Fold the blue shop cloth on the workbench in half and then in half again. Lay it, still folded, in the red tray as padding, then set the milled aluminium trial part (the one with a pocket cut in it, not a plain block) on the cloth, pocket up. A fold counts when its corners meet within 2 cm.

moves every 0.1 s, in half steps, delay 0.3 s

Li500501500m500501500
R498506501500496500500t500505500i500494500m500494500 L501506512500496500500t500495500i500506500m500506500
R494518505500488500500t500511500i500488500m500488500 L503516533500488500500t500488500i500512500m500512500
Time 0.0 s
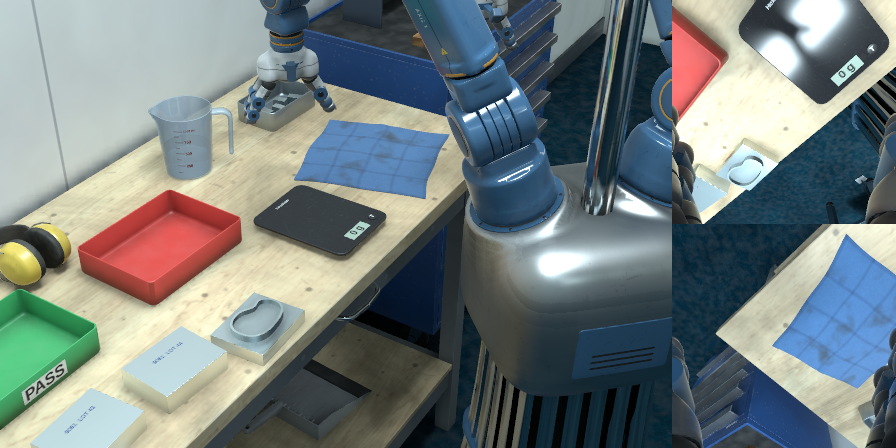C534 R567697701500600500402500480115t500428616i515570617m485570617e628617660 L478705651500600500598500521115t500572616i515429617m485429617e523608604

R487532510500478500500t500511500i500489500m500489500 L506526559500478500500t500488500i500511500m500511500
R484544515500472500500t500510499i500490499m500490499 L508536578501472502500t500490499i500511499m500511499
R484550515500468500500t500510499i500490499m500490499 L511540588501468502500t500490499i500511499m500511499
R483550514500466500500t500511500i500489500m500489500 L512542590501468502500t500489500i500511500m500511500
R483548514500468500500t500511500i500488500m500488500 L511542588501468502500t500488500i500512500m500512500
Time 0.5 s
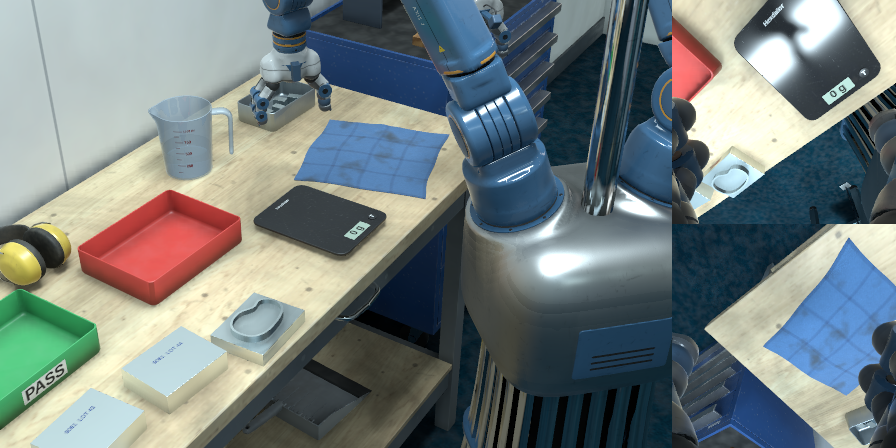C534 R566702702500600500405500468098t500439617i515559618m485559618e626619663 L479709660500600500595500532097t500561616i515441618m485441618e522610611

R483550514501468502500t500512500i500488500m500488500 L509542589501466502500t500488500i500512500m500512500
R481550515501466502500t500511500i500488500m500488500 L509542589501466502500t500488500i500512500m500512500
R481550515500466500500t500511500i500488500m500488500 L511542588501468502500t500488500i500512500m500512500
R483550514500468500500t500504500i500498500m500498500 L511542588501468502500t500497500i500503500m500503500
R483548514500468500500t500508499i500494499m500494499 L511542591503466500500t500489497i500509498m500509498
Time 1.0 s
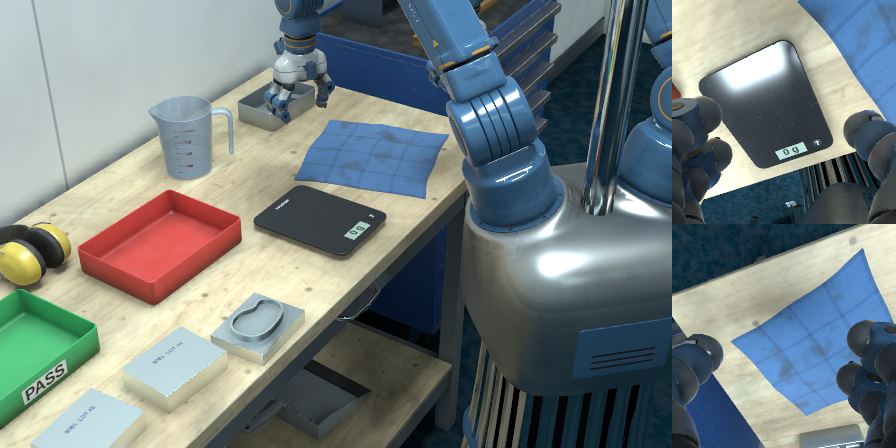C534 R561717707500600500420500440067t500454616i515544618m485544618e621628670 L482721685499600500580501560066t500545616i515457617m485457617e522620634

R483548514500466500500t500503500i500497500m500497500 L511542591503466500500t500495500i500504500m500504500
R484550515501466502500t500504499i500497499m500497499 L509542589502468503500t500492498i500506499m500506499
R483550514501468502500t500512496i500489497m500489497 L509542589502468503500t500486495i500512497m500512497
R483550514500468500500t500502500i500498500m500498500 L509540589503468500500t500498500i500502500m500502500
R484544512500470500500t500506499i500496500m500496500 L508536578503470500500t500505502i500497501m500497501
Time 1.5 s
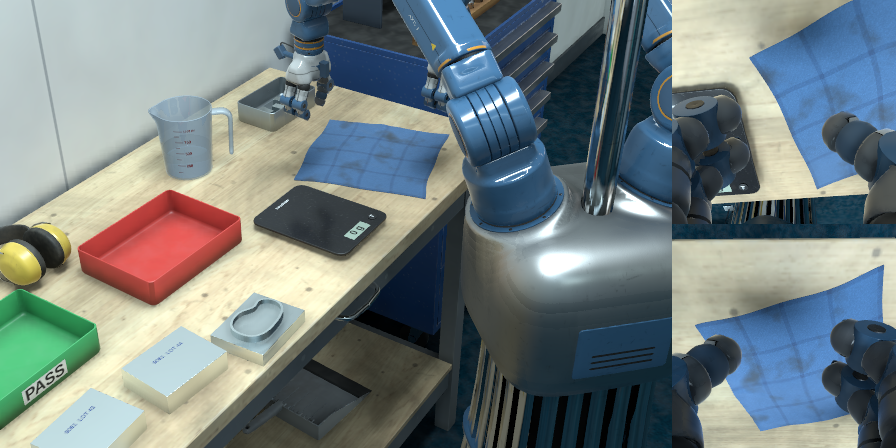C534 R556730711500600500443500418049t500463616i515535617m485535617e616639677 L485733710498600500557501582044t500534615i515467617m485467617e525637654

R486536511501476502500t500497501i500502501m500502501 L506532562503476500500t500508503
R489524506501482502500t500497501 L506522546501484502500
R494516502500488500500 L504514530501488502500
R498508501500494500500 L502506516
R500504500
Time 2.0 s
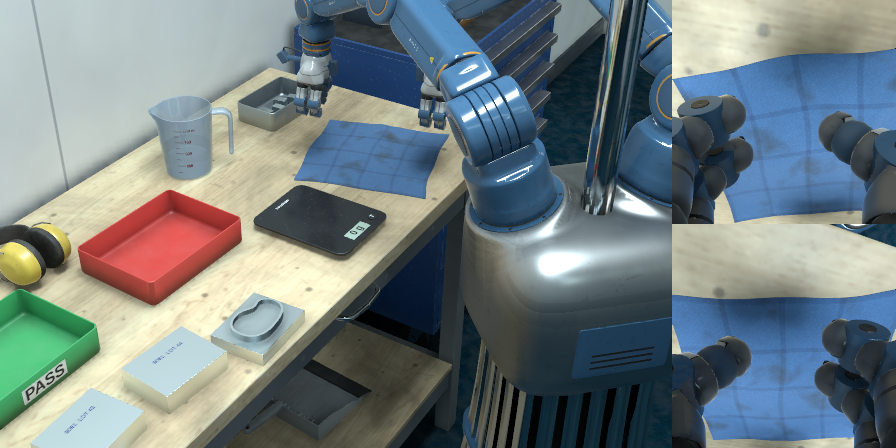C534 R552742715500600500467500406040t500469615i515531617m485531617e611651681 L488743731497600501533500594041t500533616i515469617m485469617e528660668

hold
hold
hold
hold
R490524500 L509524495500498497500
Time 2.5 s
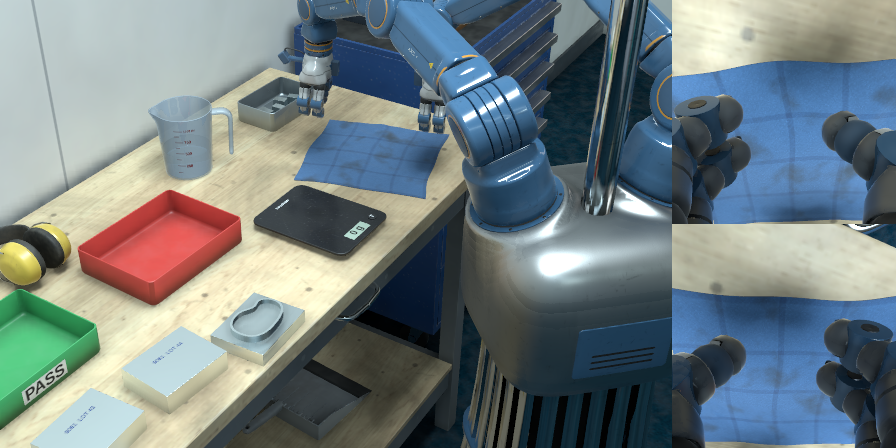C534 R551744715500600500471500404043t500466616i515532617m485532617e610653682 L489744734497600501530500595044t500534616i515467617m485467617e527668669

R478550502502500499500 L518550491
R471566505 L521566488500500497500
R468566505503498500500 L523566490500500497500
R476560501 L520560489500500497500
R483550501 L515548490500500497500
R490536500 L509536493
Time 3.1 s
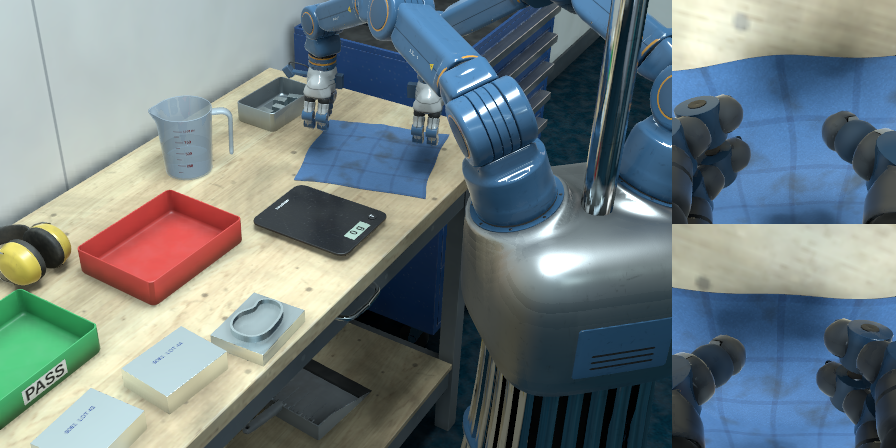C534 R547753716501600500471500404043t500466616i515532617m485532617e605661682 L492753733498600501529500596044t500534616i515467617m485467617e528669670

R496526501 L505526496
R500520500 L502520499
R500518500 L500518500
R500512500 L500512500
hold
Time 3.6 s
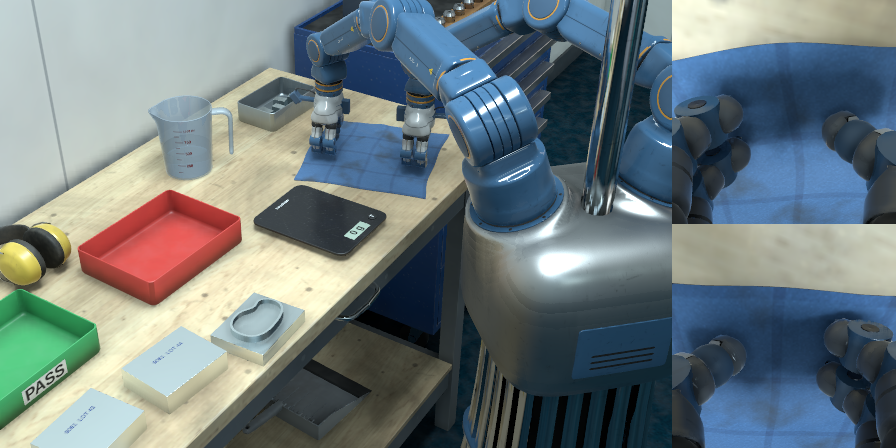C534 R543766717501600501472501404043t500466616i515532617m485532617e600673681 L495766731500600501529499596044t500534616i515467617m485467617e529675671

Ri500501501m500501501
hold
Rt500502501i500499501m500498501 Lt500497500i500502500m500502500
R502506499t500504500i500496500m500496500 L500506500t500495500i500504500m500504500
Rt500505500m500495500 L500504500
R502506499t500505500i500495500m500495500 Lt500495500i500504500m500504500
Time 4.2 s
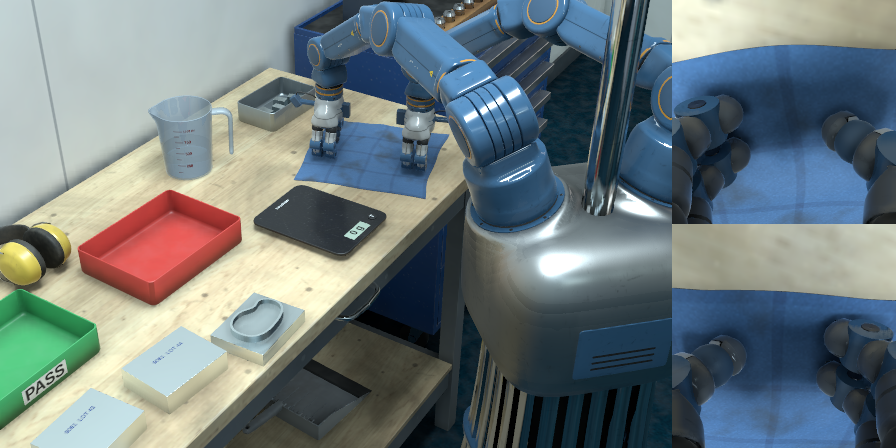C534 R543767717500600501472501404043t500466616i516532617m485532617e599674681 L495768731500600501529499596044t500534616i515467617m485467617e529677671

Rt500505500i500496500m500495500 Lt500495500i500504500m500504500
R500504497t500505500i500496500m500495500 Lt500495500i500504500m500504500
Rt500505500i500496500m500495500 Lt500495500i500504500m500504500
Rt500505500i500496500m500495500 Lt500495500i500504500m500504500
Rt500505500i500496500m500495500 Lt500496500i500504500m500504500
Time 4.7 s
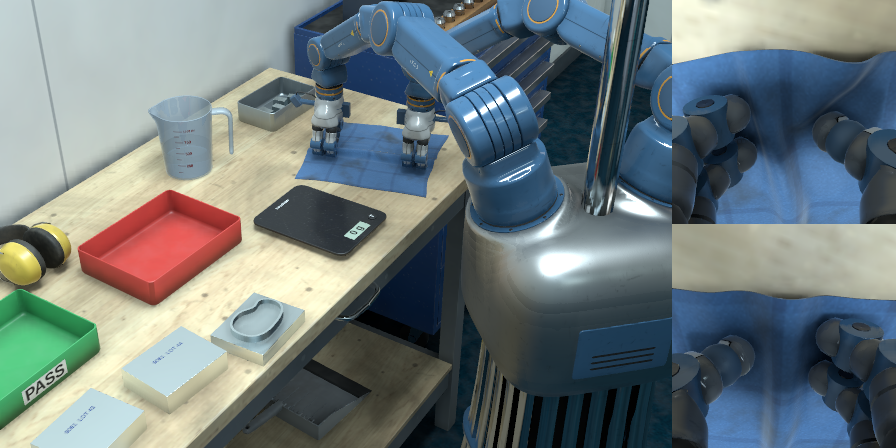C534 R543767717500600502472502404032t500472616i516527617m485526617e600674681 L495768731500600501529499596033t500528616i515472617m485472617e529677671

Rt500505500i500496500m500495500 Lt500496500i500504500m500504500
Rt500505500i500496500m500495500 Lt500496500i500504500m500504500
Rt500505500i500496500m500495500 Lt500496500i500504500m500504500
Rt500505500i500496500m500495500 Lt500496500i500505500m500504500
Rt500505500i500495500m500495500 Lt500496500m500504500
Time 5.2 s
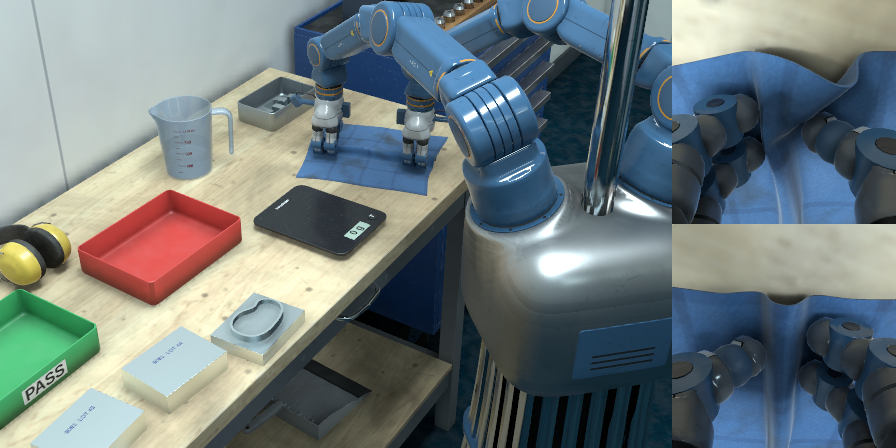C534 R543767717500600502472502404020t500478616i516522617m485520617e599674681 L495768731500600502529499596021t500522616i515477617m485477617e529677671

Rt500505500i500495500m500494503 Lt500496500i500505500m500504500
Rt500504500i500495500m500494502 L499502498t500496500i500505500m500504500
Rt500505500i500494502m500493501 Lt500496500i500505500m500504500
Rt500505500i500494502 Lt500496501i500506503m500505501
Rt500505500i500492501 L500502500t500496501i500506503m500506503
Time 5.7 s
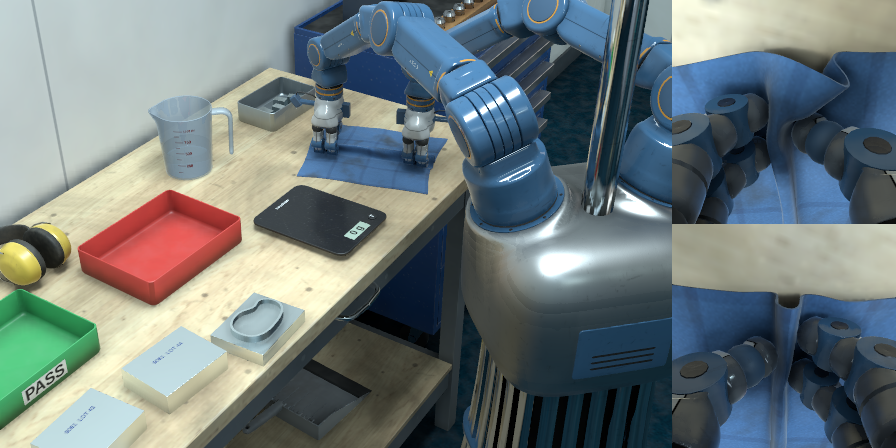C534 R542767717500600502472501404006t500485616i516516617m485512619e600674681 L495768731500600501529499596010t500516615i515483617m485483617e529677671

Rt500505500m499498499 Lt500495500i500506501m500506502
Rt500506500i500496499 Lt500494500i500505499m500507500
R501508502i500498500 Lt500494500m500506499
Rt500501499i500501501 Lt500494499m500503499
Rt500505497i500499499m500499499 Lt500497499m500499501
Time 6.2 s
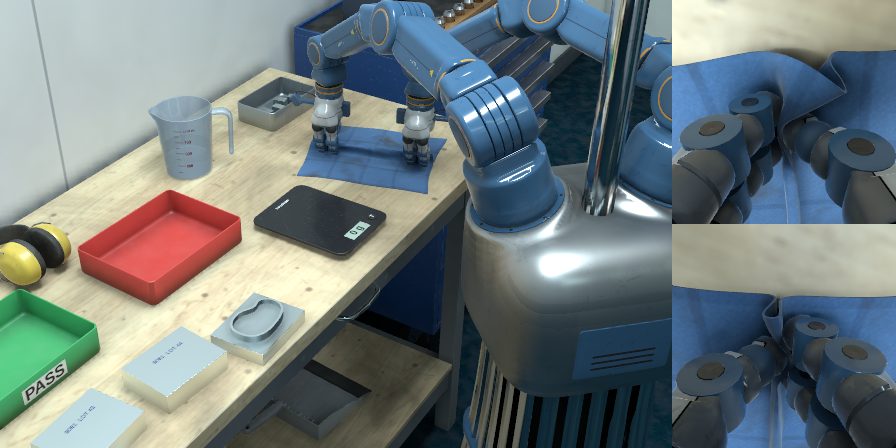C534 R542767716500600501472501404000t500490617i515508620m485508620e600674681 L495767731500600501529499596000t500510616i515491620m485489620e529676671

Rt500507496i500497499m500497499 Lt500498498
Lt500494497i500501500m500501500
Lt500493496i500502499m500502499
R502508499
hold
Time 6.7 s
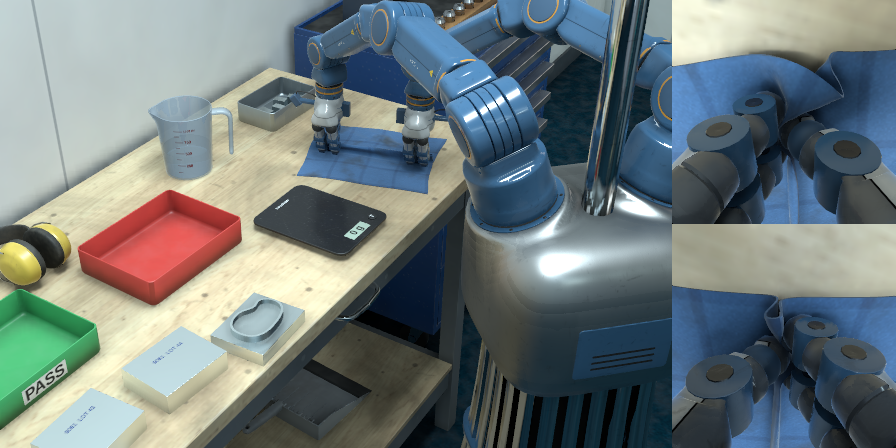C534 R542767717500600501472501404000t500492617i516509620m485509620e600674681 L495767731500600501529499596000t500509618i515491620m485491620e529676671

Lm500503499
hold
hold
L500506500
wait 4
R502480499 L500478500
R503452500 L501450502
R501430502 L502430503
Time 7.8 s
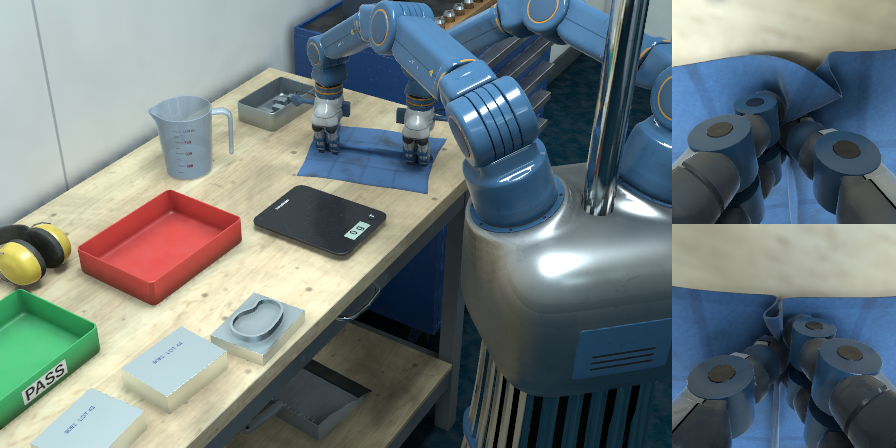C534 R542767717500600501472501404000t500492618i515509620m485509620e600674681 L495767731500600501529499596000t500508617i515491620m485491620e529676671

R504426499 L503426500
R502426499498502501500 L501424502
R500428500497504500500 L502428506497504500500
R499430496500512497500 L507430515500512500500
R498434491503520498500 L510432523503518498500
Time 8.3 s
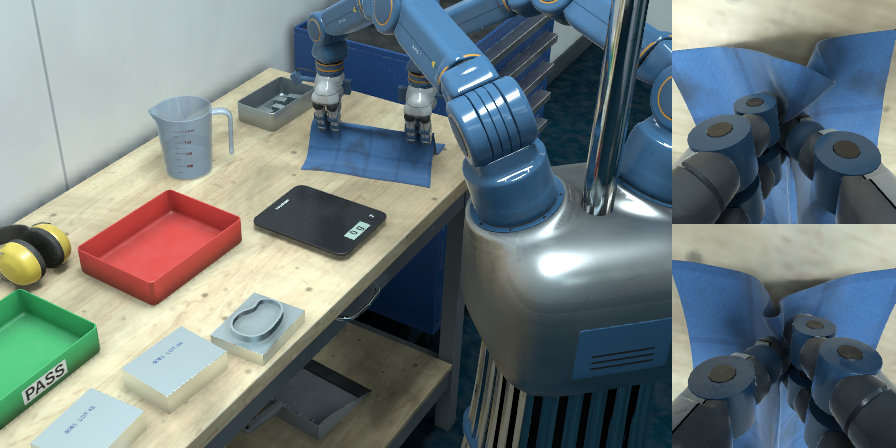C534 R543752717500600501471501404000t500492617i516509620m484509620e602664681 L496752731500600501529499596000t500508617i515491620m484491620e530666670

R497438487503526498500 L515436529503526498500
R496444485503530498500 L516444533504530499500
R496456488503526498500 L515458529504526499500
R497468492504518499500 L511470520503518498500
R499484496 L505484509502510499500
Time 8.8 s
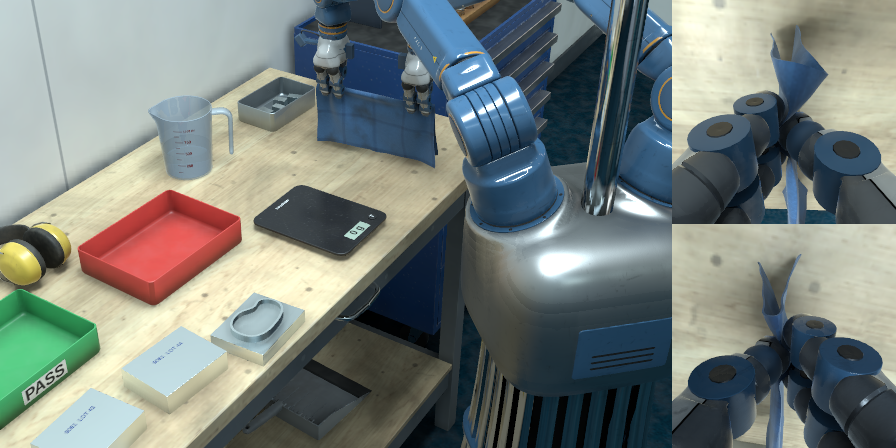C534 R542734715502600503456503410000t500493617i516509620m484509620e604653678 L498734737501600502544497590000t500508617i516491620m484491620e531660669

R500494497 L501494502
hold
hold
hold
hold
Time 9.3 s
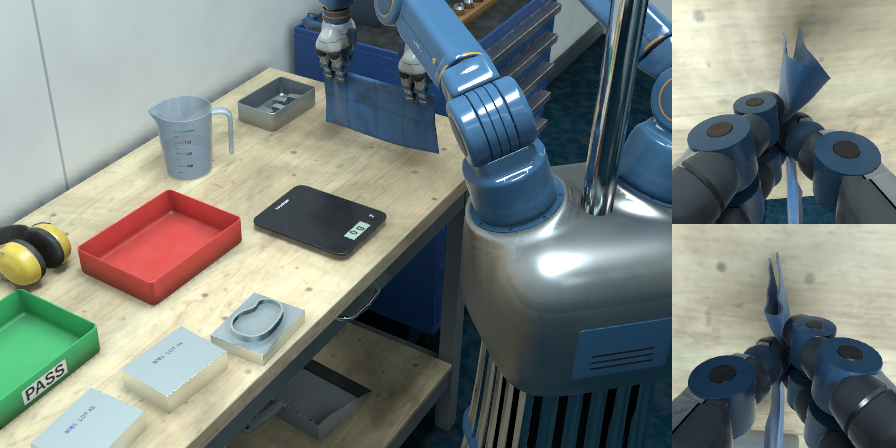C534 R542728714503600505446505416000t500493617i516509620m484509620e603647675 L500728741503600504555495584000t500508617i516491620m484491620e531661669

hold
hold
R500500500500502500500
hold
R500498497
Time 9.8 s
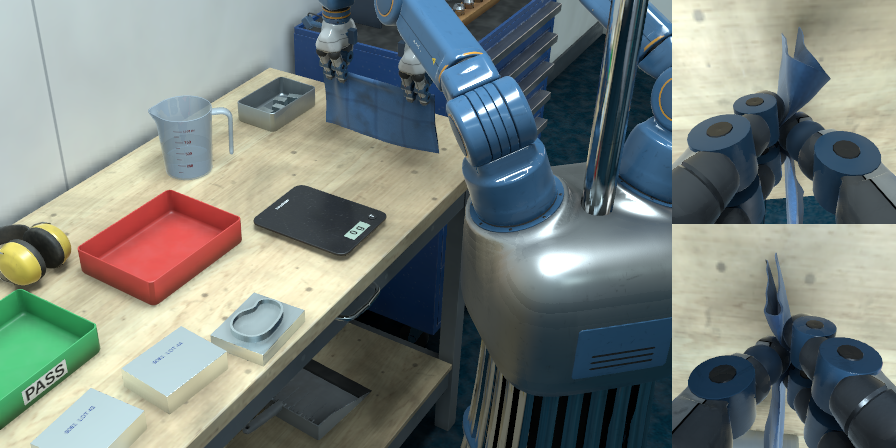C534 R542728714503600504446505416000t500493617i516509620m484509620e603647675 L500728741503600504555495584000t500508617i516491620m484491620e531661669

hold
hold
hold
hold
hold
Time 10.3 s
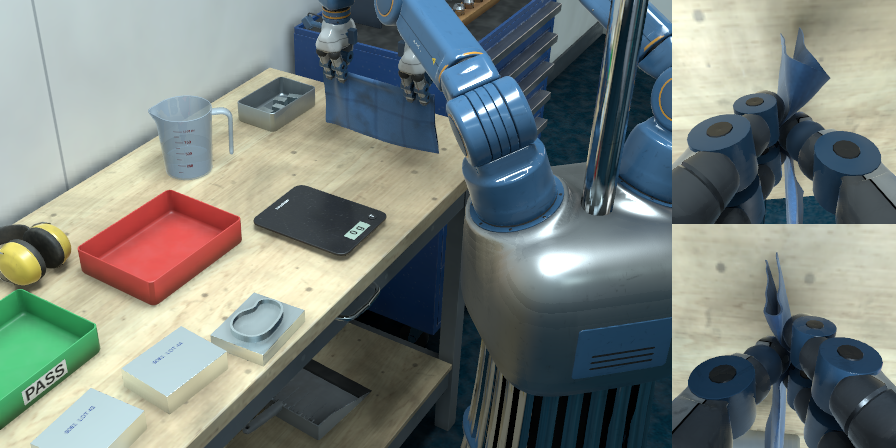C534 R542728714503600504445505416000t500493617i516509620m484509620e603647675 L500728741503600504555495584000t500508617i516491620m484491620e531661669

hold
hold
hold
hold
hold
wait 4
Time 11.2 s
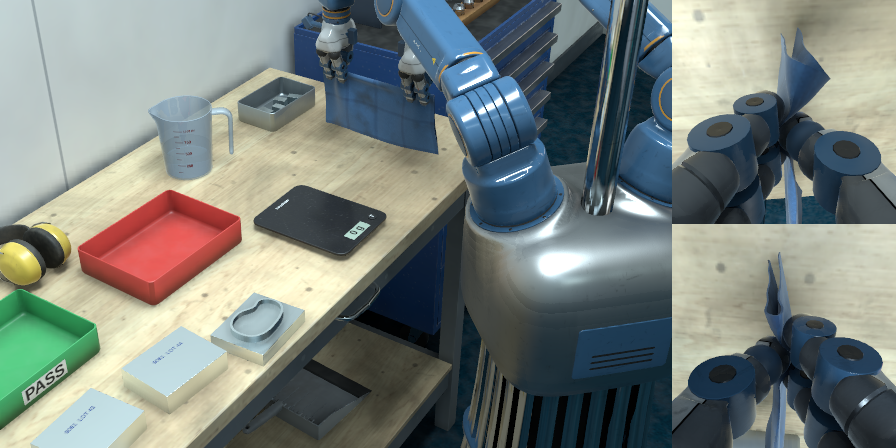C534 R542728714503600504445505416000t500493617i516509620m484509620e603647675 L500728741503600504555495584000t500508617i516491620m484491620e531661669

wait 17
R492520486497500502500 L492520486497500502500
R482542471492500503500 L482542471494500505500
R475548459492500503500 L475548459492500503500
R470544452 L470544452
R469542448 L469542448
R470542450 L469540448
R472544451 L470544452
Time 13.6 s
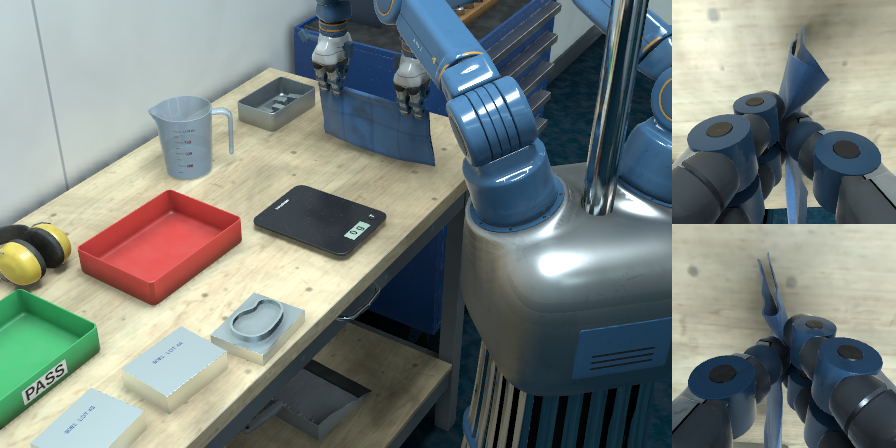C534 R538736709501600500445501416000t500493617i516509620m484509620e601651675 L497736736500600500555499584000t500508617i516491620m484491620e530660669

R472548455 L472548455
R474550457 L475548459
R476548460 L476546460
R477544462 L476544460
R479540463 L477540465
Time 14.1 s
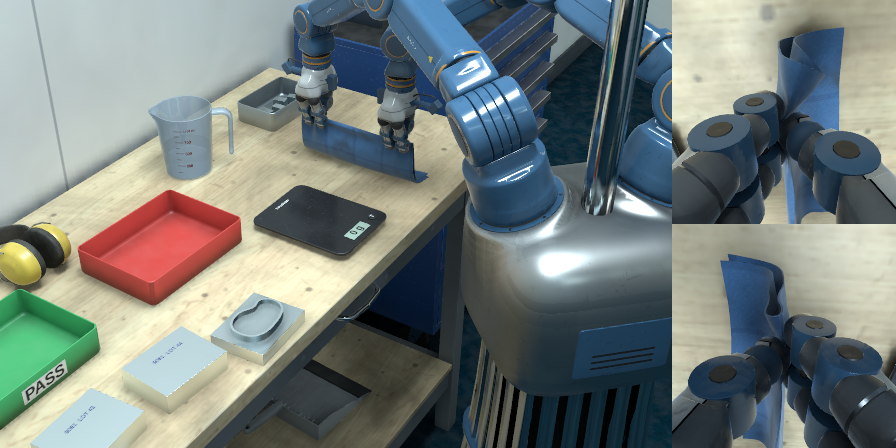C534 R530748695501600500445500416000t500493617i516509620m484509620e593656671 L488748722500600500555500584000t500508617i516491620m484491620e525657665

R480538465 L480536468
R481536469 L482534468
R482534471 L481532469
R483530472 L483528472
R491516482 L491516482
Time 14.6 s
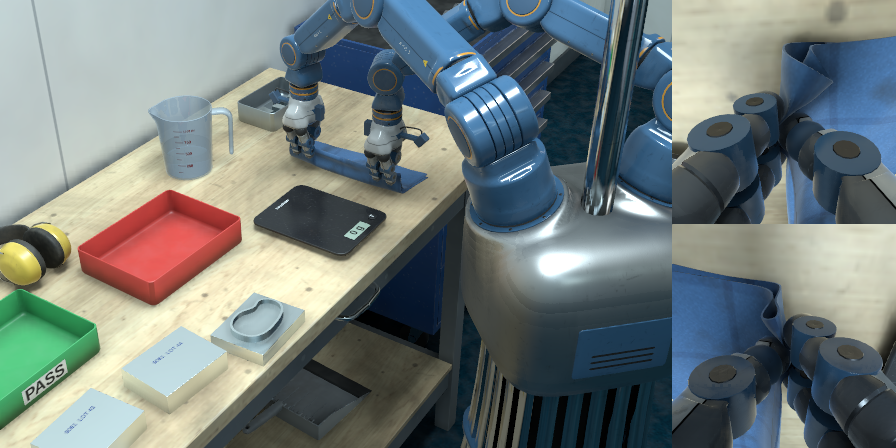C534 R523760685501600500445500416000t500493617i516509620m484509620e585664667 L482760713500600500555500584000t500508617i516491620m484491620e520660664

hold
hold
hold
R500500500
hold
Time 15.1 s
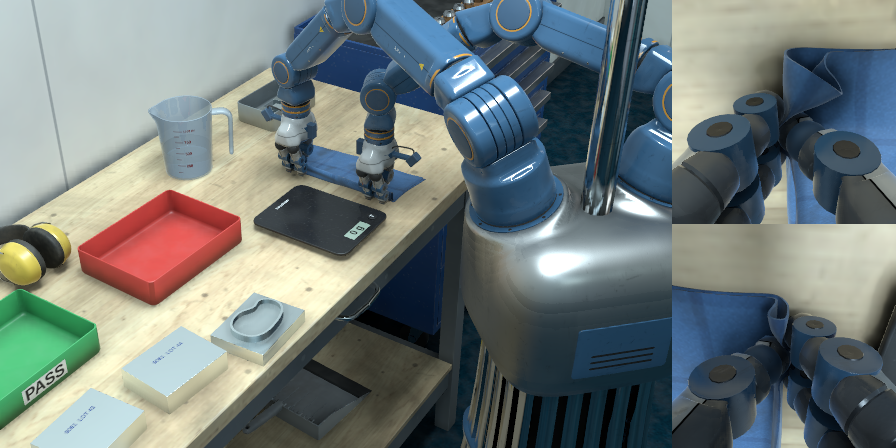C534 R520766680500600500445501416000t500493617i516509620m484509620e582668664 L478766707500600500555500584000t500508617i516491620m484491620e517662662

L500500500
hold
hold
hold
hold
Rt500500498i499501500m500501500 L500498500t500500499i500497501m501497501
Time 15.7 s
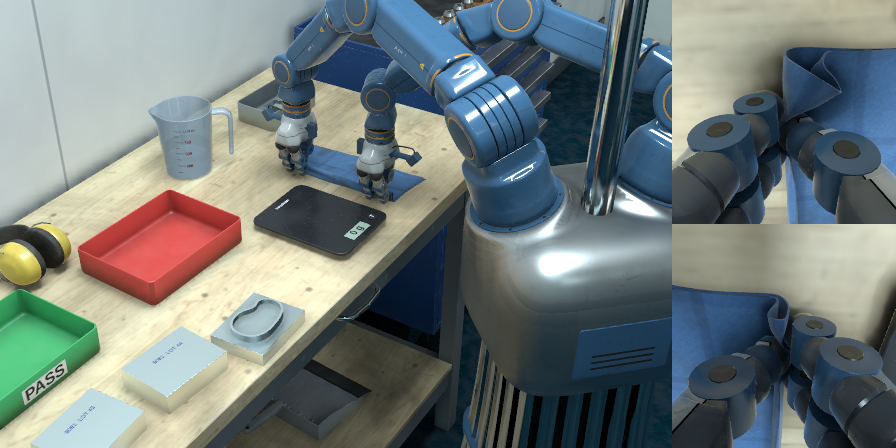C534 R520766680500600500445500416000t500493617i516509620m484509620e582668664 L478766707500600500555500584000t500508617i516491620m484491620e517662662

Rt500488501i499511501m500511501 Lt500515502i500485502m501485502
Rt500478499i499519499m501519499 Lt500526500i499474498m501475498
R500498500t500478500i499520499m501520497 Lt500528499i499476498m500476498
Rt500484499i500516499 Li500481498m500480497
Rt500491499i500510498 Lt500511498i500488498m500488498
Li500493498m500493498
hold
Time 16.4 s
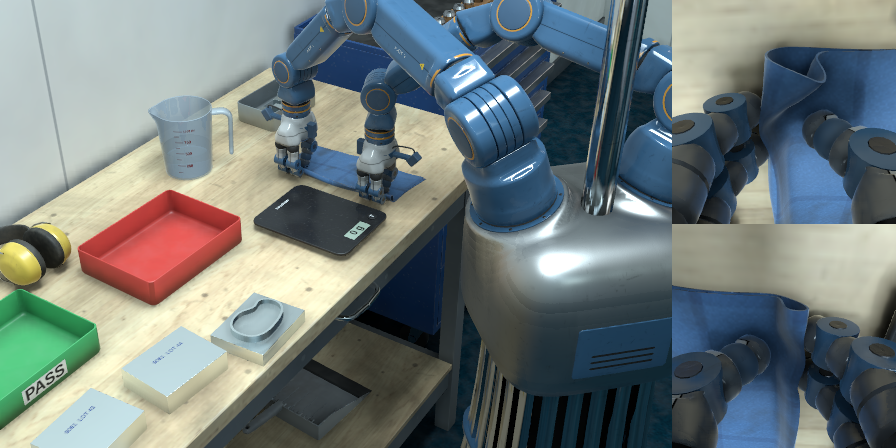C534 R520766680500600500445500416021t500477617i515520619m485520619e582668664 L478766707500600500555500584028t500527618i515476620m485476620e517662662

hold
hold
hold
R502496499 L500496500
R505472496 L502470499
